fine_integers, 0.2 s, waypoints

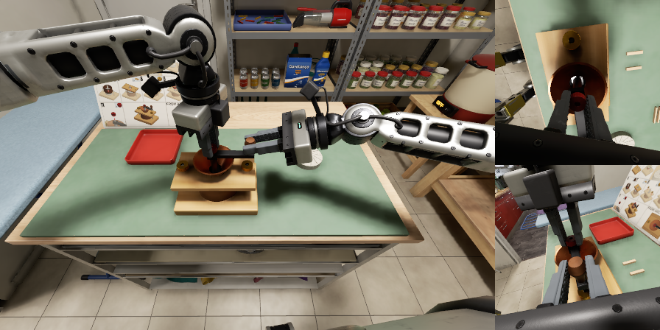R 419 -59 188, 23 92 -32, 97 -24 0, 23. L 431 26 179, 0 0 -100, 88 -47 0, 21. Base. Head -8 49. Camera 117 -11 473, 65 -9 -76, -14 -99 0
41857,-5895,18825,-16445,-12956,-11876,2287,43058,2606,17940,26937,16166,69,2118,0,0,0,-1388,8573

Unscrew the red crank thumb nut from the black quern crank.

41838,-5879,18858,-16438,-12947,-11885,1317,42961,2618,17940,22427,22015,68,1166,3,0,0,-1378,8572
